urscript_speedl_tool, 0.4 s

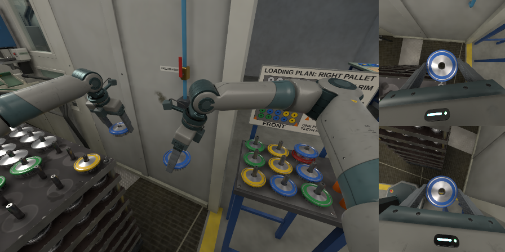R -46 392 409, -32 94 12, 35 0 94, 96. L -319 391 607, 8 94 33, 97 0 -23, 96. Base. Camera 561, 0 53 85, 100 0 0

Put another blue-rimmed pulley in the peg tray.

speedl(in_tool([0.001, -0.002, 0.000, 0.00, 0.00, 0.00]), a=5) # right
rq_move(83) # right
speedl(in_tool([-0.002, -0.002, -0.001, 0.00, 0.00, 0.00]), a=5) # left
rq_move(84) # left
set_base([0.062, 0.231, 0.602])
